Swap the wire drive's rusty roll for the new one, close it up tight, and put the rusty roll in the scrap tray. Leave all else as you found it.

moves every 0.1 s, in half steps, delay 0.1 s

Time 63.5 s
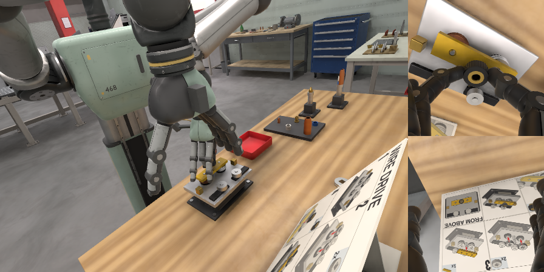C527 R486547325500600500580500560126t500425645i523574647m500574647r477574647e417472352 L487591389500600500523500597022t500521644i523414642m500481646r477422645e535489437

L498498502500430500500e502508500
L498498502500454500500
hold
L498498502500496500500
hold
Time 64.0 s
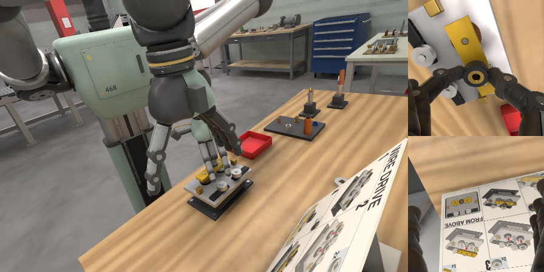C527 R486547325500600500580500560126t500425645i523574647m500574647r477574647e417472352 L487591389500600500468500595022t500521644i523414642m500481646r477422645e535491437

hold
Rt500503500i500497500m500497500r500497500 L498496500
Rt500507500i500493500m500493500r500493500 L498492500
Rt500509500i500491500m500491500r500491500 L498486502
Rt500510500i500490500m500490500r500490500 L498484502
Rt500509500i500490500m500490500r500490500 L498478502
